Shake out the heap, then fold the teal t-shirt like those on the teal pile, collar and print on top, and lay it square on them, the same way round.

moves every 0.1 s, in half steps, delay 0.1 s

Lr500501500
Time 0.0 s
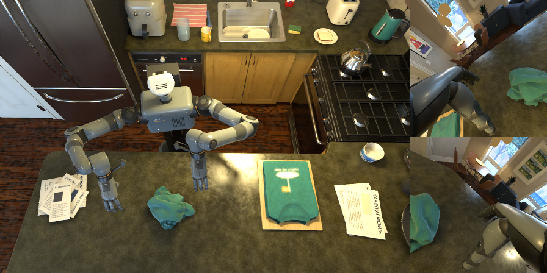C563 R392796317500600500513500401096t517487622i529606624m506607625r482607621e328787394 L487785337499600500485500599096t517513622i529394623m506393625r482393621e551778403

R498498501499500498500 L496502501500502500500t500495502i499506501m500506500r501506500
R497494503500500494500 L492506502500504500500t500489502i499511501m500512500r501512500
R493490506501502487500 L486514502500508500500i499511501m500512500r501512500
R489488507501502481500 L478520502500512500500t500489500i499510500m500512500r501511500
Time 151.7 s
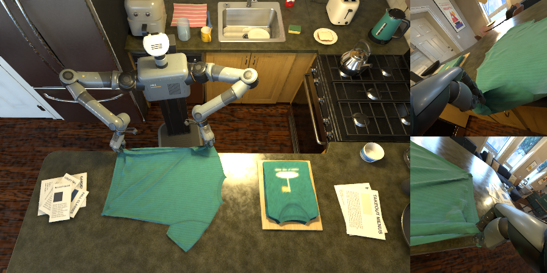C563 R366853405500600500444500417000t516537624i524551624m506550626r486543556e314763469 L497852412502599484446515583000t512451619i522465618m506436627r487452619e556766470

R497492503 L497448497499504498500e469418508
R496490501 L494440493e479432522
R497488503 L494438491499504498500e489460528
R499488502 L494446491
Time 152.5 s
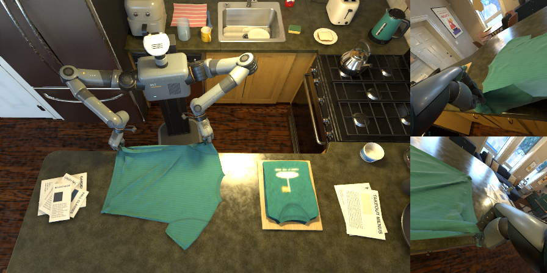C563 R365849406500600500444500417000t516537624i524551624m506550626r486543556e314761473 L495830408503599484452516586000t512451619i522465618m506436627r487452619e551747477

R497492495 L489470435502510499500
R498494494 L487476431502510499500
R498496494 L488486433504510499500
R498498492501498502500 L489494435504510499500e477492461
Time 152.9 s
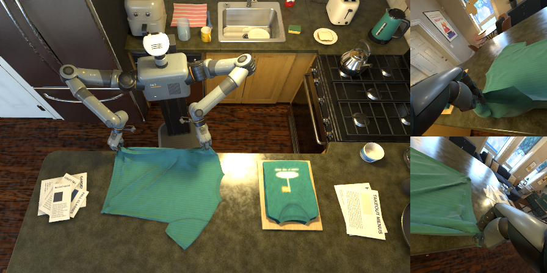C563 R364848405500600500444500417000t516537624i524552624m506550626r486543556e314760474 L492823394502599486458514590000t512451619i522465618m506436627r487452619e548744472

R498502486 L489502435504508499500e474494457
R498504484500498500500 L488506433504508501500e475502455
R497504480500496500500 L488512433504506501500e477508454
R498504478 L489516435502506501500e475510453
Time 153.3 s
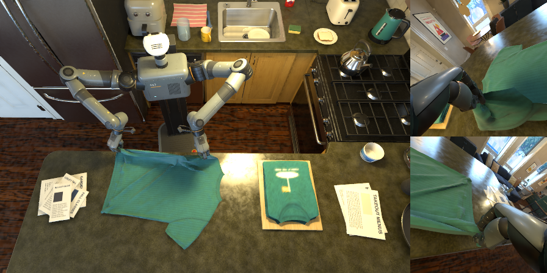C563 R364848402499600500445500417000t516537624i524552624m506550626r486543556e314761472 L489823380502599490464510593000t512451619i523465618m506436627r487452619e542743462

R501506479500498500500 L489518437502508501500
R499506480499498498500 L490518441504508501500
R499508482 L491522444504506499500
R498508484500498500500 L490526447504506501500
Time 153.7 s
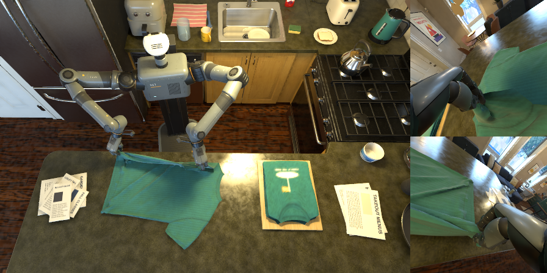C563 R364849397500600500446500416000t516537624i524552624m506550626r486543556e314762469 L487827367501600493469507595000t512451619i523465618m506436627r487452619e536746453

R498510484 L490534449502506501500
R498510484500498500500 L491540451502506501500
R500512484500496500500 L491546453504506501500
R500514485 L492552455504506501500
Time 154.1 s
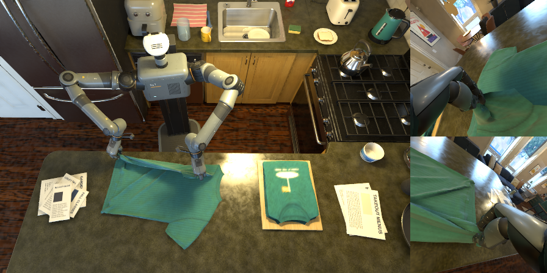C563 R363851394500600500448500415000t516537624i524552624m506550626r486543556e314764466 L485834356501600496473504596000t512451619i523465618m506436627r487452619e531751444

R499514488 L493552460502506501500
R499514488500498500500 L493548467502504501500
R500510492 L496540476
R498506494 L496530485500504500500
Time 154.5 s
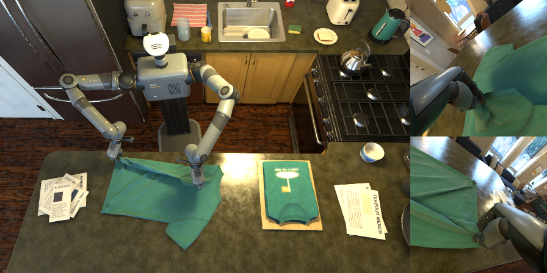C563 R363854390500600501449500414000t516537624i524552624m506550626r486543556e314766463 L483844347501600500476500597000t512451619i523465618m506436627r487452619e526760437

L498516492
R500502500 L501506498
hold
L500500500
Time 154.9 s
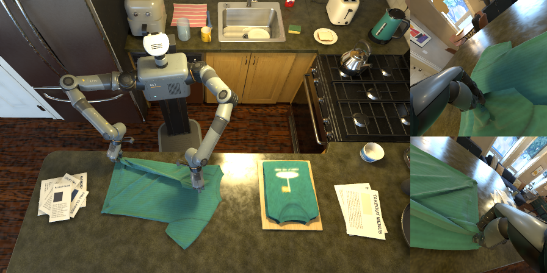C563 R363855389500600501450500414000t516537624i524552624m506550626r486543556e314766462 L483849345501600500478500598000t512451619i523465618m506436627r487452619e524763435

hold
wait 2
R501500504 L498502501
R500502506 L496506501500502500500
R501506510500498500500 L492512502500506500500
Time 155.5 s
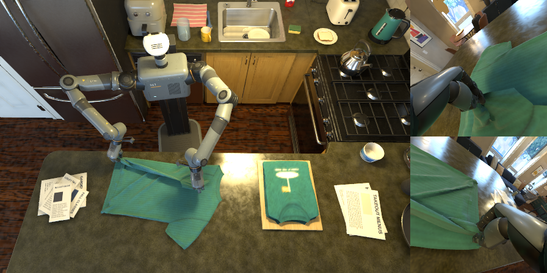C563 R363856390500600501450500414000t516537624i524552624m506550626r486543556e314766462 L482849345501600500478500598000t512451619i523465618m506436627r487452619e524763435

R502508514 L488514501500508500500
R502508516500498500500 L484518502501510502500
R503508518 L484520502501510502500
R503510518498498499500 L485520504500510500500
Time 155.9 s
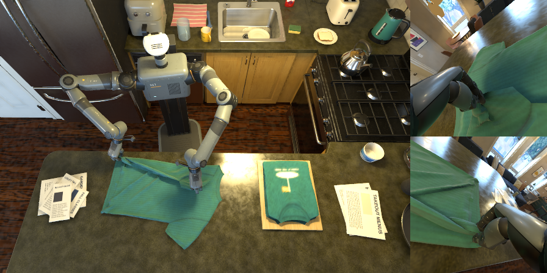C563 R364857393500600501451500413000t516537624i524552624m506550626r486543556e314766463 L480853345500600500485500599000t512451619i523465618m506436627r487452619e524765434

R503510518 L484520502500510500500t510473484
R501510518500498500500 L485520504500510500500
R500508515 L486516504500508500500
R501506512500498500500 L490512501500506500500
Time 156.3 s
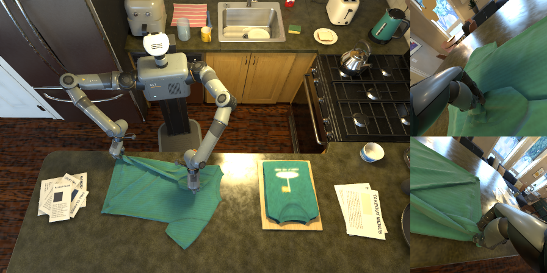C563 R364860397500600500452500412000t516537624i524552624m506550626r486543556e314766464 L476857346500600500492500600000t512451619i523465618m506436627r487452619e523768433

R502504508500498500500 L494508500501504502500
R501502504
L500500500500502500500
hold
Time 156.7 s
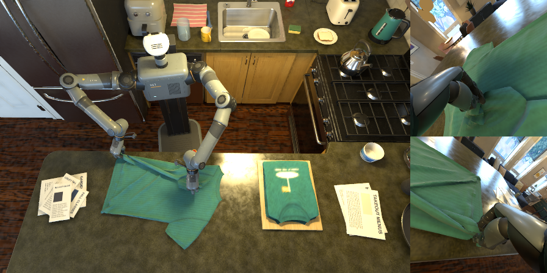C563 R364860398500600500453500412000t516537624i524552624m506550626r486543556e314766465 L475858346500600501494499600000t512451619i523465618m506436627r487452619e523769432

hold
R500498500 L500494508498498501500
R501496502 L498486517
R499492504 L497474526500496500500e505468511
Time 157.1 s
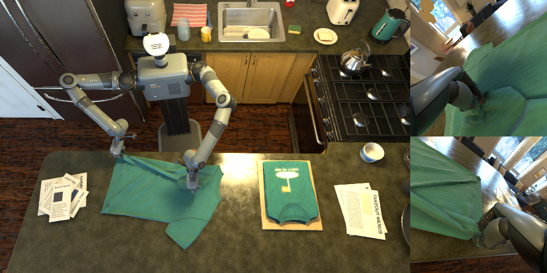C563 R364860398500600500453500412000t516537624i524552624m506550626r486543556e314766465 L475858347499600500494500600000t512451619i523465618m506436627r487452619e523769433

R500490506500502500500 L496468532
R500488508 L494464539500496500500
R502488508500502500500 L494462545500494500500
R502490508 L495464549502494499500
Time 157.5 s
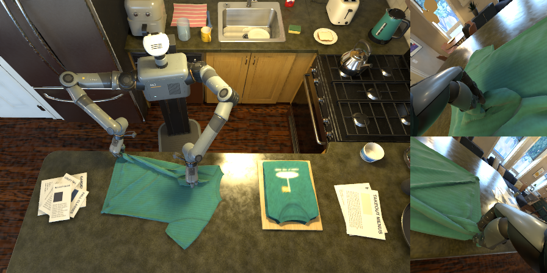C563 R364858399500600500452500412000t516537624i524552624m506550626r486543556e314765466 L474850354499600499491501600000t512451619i523465618m506436627r487452619e525761436

R500492508500502500500 L495468549502494499500
R501494510500504500500 L493472550499494498500
R503496510 L493476550499494498500
R501498510500502500500 L495482551500494500500
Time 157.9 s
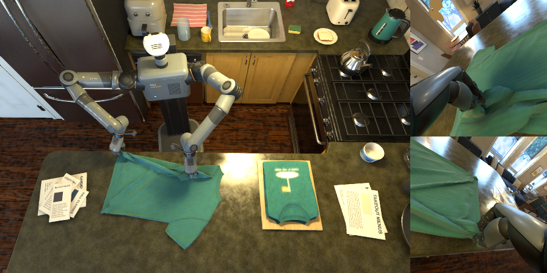C563 R365856401500600500450500413000t516537624i524552624m506550626r486543556e314764468 L473843365500600499487501599000t512451619i523465618m506436627r487452619e529754441

R501498510500504500500 L498486552498492501500
R503500512 L500488554498492499500
R504500514500504500500 L503488557498492499500
R502500514 L506488559496490499500e511478524
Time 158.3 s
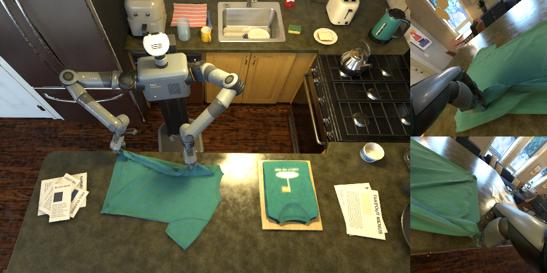C563 R365856404500600500448500414000t516537624i524552624m506550626r486543556e313764468 L472840377500600497481503598000t512451619i523465618m506436627r487452619e532749446

R501500512500504500500 L507492558496490499500e511480524
R500500515 L510492559496492499500e513484525
R502500514500504500500 L512494559498492499500
R501500510 L511496549498492501500
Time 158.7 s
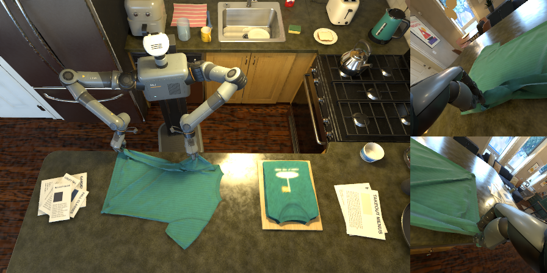C563 R365856407500600500446500416000t516537624i524552624m506550626r486543556e313763469 L474838390501600493474507596000t512451619i523465618m506436627r487452619e535745452

R500500508502502501500 L510498537498494501500
R502500508 L508500531499496498500
R504500507500502500500 L505500528499496498500
R502500508 L504500522
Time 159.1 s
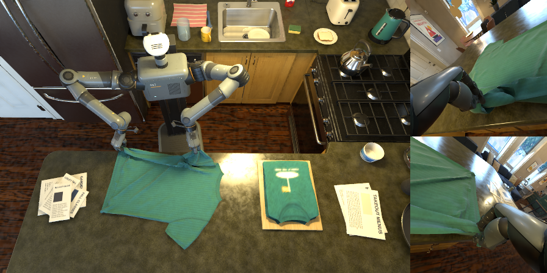C563 R366856408500600500444500417000t516537624i524552624m506550626r486543556e313763469 L476838398501600491470509595000t512451619i523465618m506436627r487452619e538744456

Re501498504 L503500512500498500500e502498506
L501500504
hold
hold
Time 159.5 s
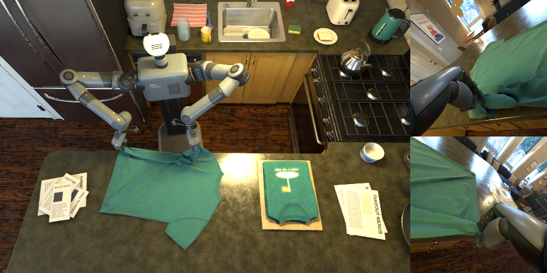C563 R366856409500600500444500417000t516537624i524552624m506550626r486543556e313764469 L477838400501600491469509595000t512451619i523465618m506436627r487452619e538744457

hold
hold
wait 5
R500496500 L503494503
R498494501 L504486507500498500500
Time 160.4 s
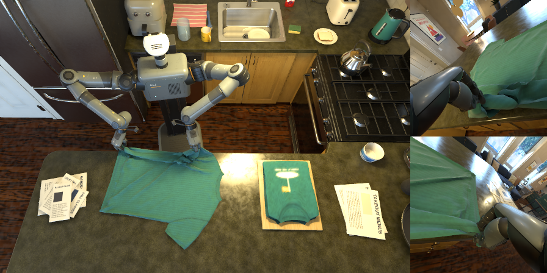C563 R366856409500600500444500417000t516537624i524552624m506550626r486543556e314763469 L477838400501600491469509595000t512451619i523465618m506436627r487452619e538744457

R499490502 L507476511500496500500
R501488502e509480504 L510466514500496500500
R501484502e510474506 L513458517501494502500
R502480501 L513456519501494502500
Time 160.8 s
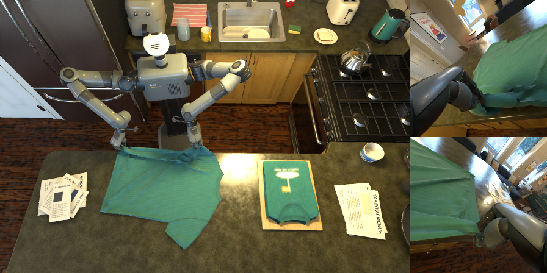C563 R366854409500600500444500417000t516537624i524552624m506550626r486543556e314762470 L479831402501600491466509594000t512451619i523465618m506436627r487452619e541742461

R502482499 L513460519500494500500
R502486499 L512466515500494500500
R500490500 L507474511502496499500
R498492499e509482504 L506482507
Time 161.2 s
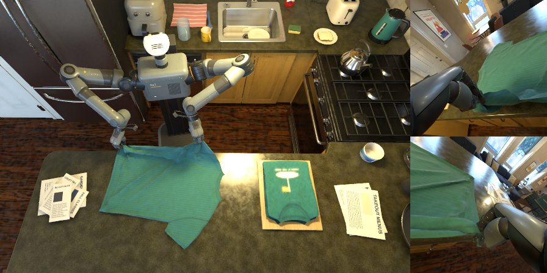C563 R366851409500600500444500417000t516537624i524552624m506550626r486543556e316757472 L482823406501600491462509592000t512451619i523465618m506436627r487452619e545741470

L503490503
hold
hold
hold
hold
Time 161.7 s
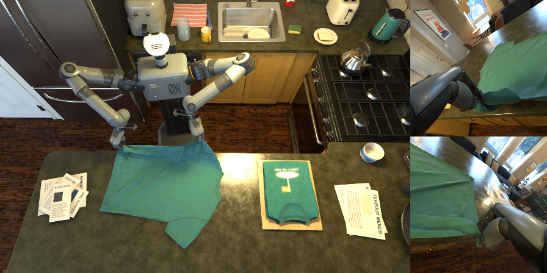C563 R366850409500600500444500417000t516537624i524552624m506550626r486543556e317754472 L482821407501600492462508592000t512451619i523465618m506436627r487452619e546741472

L500500500
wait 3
R501506502 L499508498
R501512502 L499520496
R500520500 L495532491500502500500
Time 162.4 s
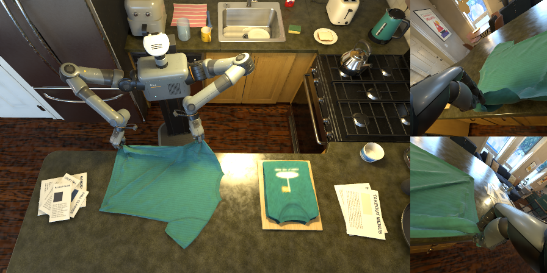C563 R366851409500600500444500417000t516537624i524552624m506550626r486543556e317755472 L482823406501600492462508592000t512451619i523465618m506436627r487452619e545741471

R499524498 L494538487502504499500
R500524500499502498500 L495538481502504499500
R500520500 L493534475502506499500e483502469
R499512498498498501500 L494522471502506499500e484500473
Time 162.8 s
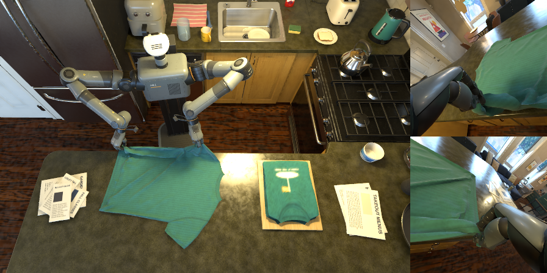C563 R366856409501600500443500418000t516537624i524552624m506550626r486543556e314761470 L481831403501600493464507593000t512451619i523465618m506436627r487452619e543743465

R499506496 L493508465502508501500e488502480
R500502494500498500500 L490504455502508501500
R499502490500498500500 L490504449502508499500
R499502488500496500500 L491502444502508499500
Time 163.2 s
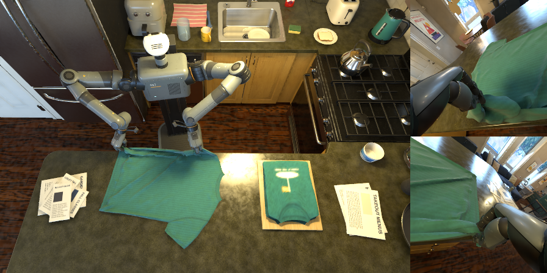C563 R366857408500600499445500417000t516537624i524552624m506550626r486543556e313764469 L479833394501600495470505595000t512451619i523465618m506436627r487452619e540743459

R497502488 L491504444502508501500
R497500488500498500500 L492506446502508501500
R499500490500498500500 L493508450502508501500
R501502489500498500500 L491512453501508502500
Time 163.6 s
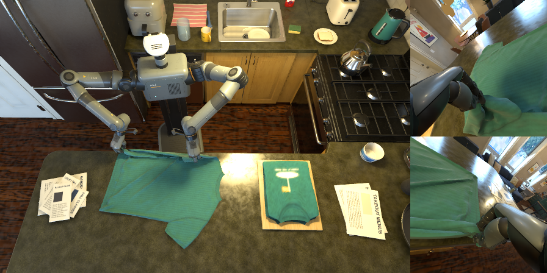C563 R365857405500600500447500416000t516537624i524552624m506550626r486543556e313765469 L477835382501600497476503597000t512451619i523465618m506436627r487452619e536745453

R499504490500496500500 L491518453500508500500
R497504490 L493522452502508499500
R497502490500498500500 L494524454502508501500
R499502490500498500500 L492526456501508502500
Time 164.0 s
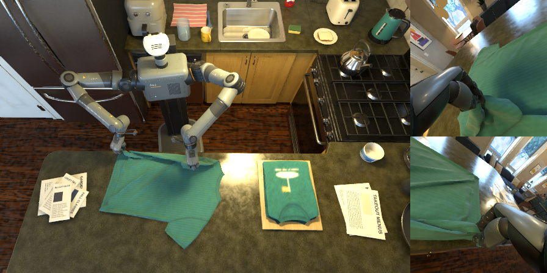C563 R365858403500600500448500414000t516537624i524552624m506550626r486543556e313767469 L475839372500600499482501598000t512451619i523465618m506436627r487452619e533749447

R500504492500496500500 L493528460500508500500e481518474
R498504492 L494532464500508500500e481518476
R498504492500498500500 L493534467500506500500
R500504492 L494538471500506500500
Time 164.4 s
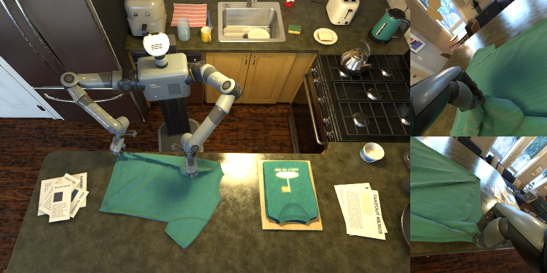C563 R365859401500600500450500413000t516537624i524552624m506550626r486543556e312768468 L473846363500600500488500599000t512451619i523465618m506436627r487452619e529754441

R500504492500498500500 L494540471498508501500
R500504492500496500500 L495538474498506501500
R498504494 L497534480501504502500
R499502496 L498526486501504502500
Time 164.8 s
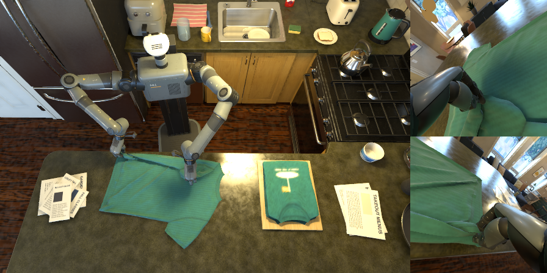C563 R365860399500600500452500412000t516537624i524552624m506550626r486543556e312770468 L472854357500600500493500600000t512451619i523465618m506436627r487452618e525760436

R499502498 L498518492498504501500
L499510496
hold
hold
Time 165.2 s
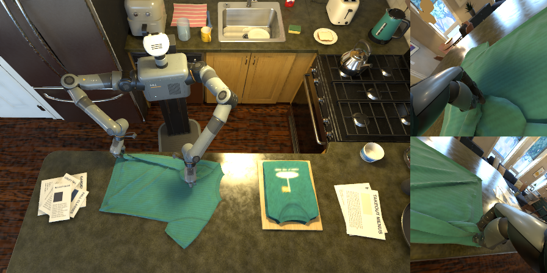C563 R364860399500600500452500412000t516537624i524552624m506550626r486543556e312771468 L472858355500600500495500600000t512451619i523465618m506436627r487452618e524764435

R500500500500498500500
hold
hold
R499500498 L499500498
R500500494 L500500494
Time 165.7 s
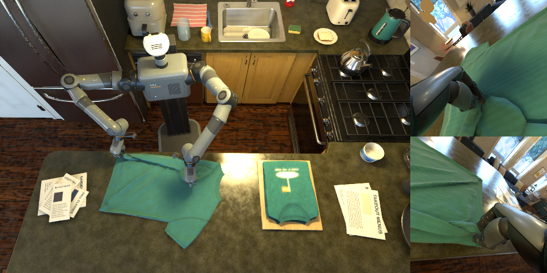C563 R364860399500600500453500412000t516537624i524552624m506550626r486543556e312771468 L472858355500600500495500600000t512451619i523465618m506436627r487452618e524764434

R499500490 L499502490
R499500488 L500502485
R498500486 L500502484
R498500484 L502502483
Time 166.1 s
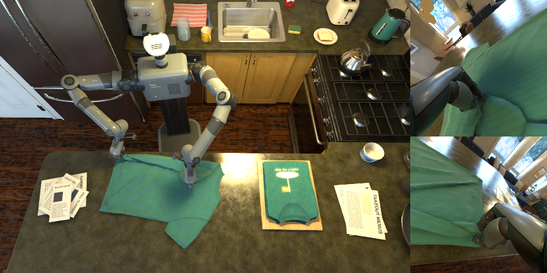C563 R364861397500600500453500412000t516537624i524552624m506550626r486543556e312773467 L472858353500600500495500600000t512451619i523465618m506436627r487452618e523765434

R498500486 L500504485
R498500486 L500504485
R499500490 L499502488
R500500494 L500500492
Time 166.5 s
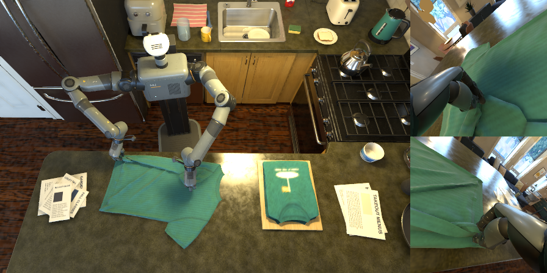C563 R364861394500600500453500412000t516537624i524552624m506550626r486543556e311775466 L472859350500600500495500600000t512451619i523465618m506436627r487452618e522767432

hold
hold
hold
L500500500
hold
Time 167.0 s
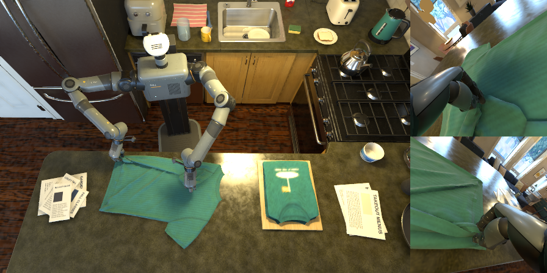C563 R364861393500600500453500412000t516537624i524552624m506550626r486543556e311776466 L472859349500600500495500600000t512451619i523465618m506436627r487452618e521767432

hold
Rt506535482i499486493m500484489r500500501 Lt509479488i500503498m500515493r500497501
Rt503511495i500503499m500503497r500499505 Lt505501499i501484505m500502496r499489502
Rt501485500i502519501m500521500r500498506 Lt503526504i503468507m500489497r498478503
Rt501476501i502521501m500523500r500497508 Lt503533504i504458506m500486498r498477502
Rt500473501i502523500m500524500r500499506 Lt504539504i503464506m500486499
